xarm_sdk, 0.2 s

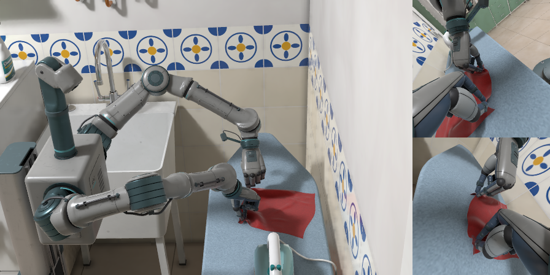R 563 81 894, 0 -8 -100, 68 73 -5, 0, tips 14 42 121, 17 52 120, 7 33 71, -8 28 64, -17 31 56. L 578 207 920, -1 9 -100, -13 99 9, 0, tips 15 -42 121, 17 -56 121, 7 -32 70, -8 -29 64, -17 -31 57. Camera 621 -1488 2081, -9 87 -49, 100 7 -6
right.set_servo_cartesian([562.8, 80.9, 893.6, -176.9, 3.2, 137.0])
right.set_gripper_position(0)
right.move_thumb(14.3, 42.1, 121.5)
right.move_index(17.2, 52.4, 120.0)
right.move_middle(6.7, 33.0, 70.8)
right.move_ring(-7.6, 28.3, 64.0)
right.move_little(-16.8, 31.2, 56.5)
left.set_servo_cartesian([577.6, 207.3, 920.2, 174.9, 0.1, -172.7])
left.set_gripper_position(0)
left.move_thumb(15.3, -42.2, 120.6)
left.move_index(16.7, -56.1, 121.0)
left.move_middle(6.9, -32.1, 69.8)
left.move_ring(-7.7, -28.5, 64.0)
left.move_little(-17.3, -30.9, 56.5)

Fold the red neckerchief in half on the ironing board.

right.set_servo_cartesian([563.6, 81.5, 893.1, -177.0, 2.9, 137.0])
right.move_thumb(15.8, 47.6, 119.0)
right.move_index(17.7, 48.9, 118.5)
right.move_middle(6.7, 32.9, 71.9)
right.move_ring(-8.2, 28.4, 64.5)
right.move_little(-16.6, 31.2, 57.2)
left.set_servo_cartesian([578.4, 207.6, 919.5, 175.0, 0.1, -172.7])
left.move_thumb(16.6, -49.8, 117.8)
left.move_index(18.0, -47.9, 118.5)
left.move_middle(6.9, -32.1, 69.6)
left.move_ring(-7.9, -28.6, 63.0)
left.move_little(-16.0, -31.0, 57.7)
